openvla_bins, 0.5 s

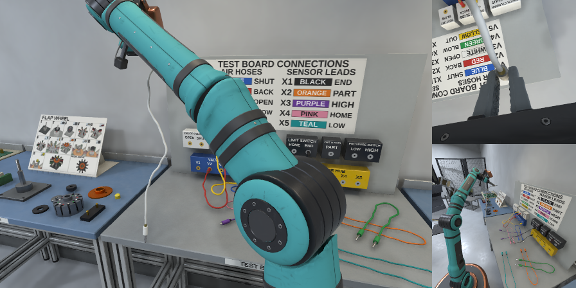R -170 -242 775, 26 26 93, -95 -10 30, 13. Base. Camera 563, -1 -95 -33

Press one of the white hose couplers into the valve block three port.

116 87 175 162 131 119 0 128 128 128
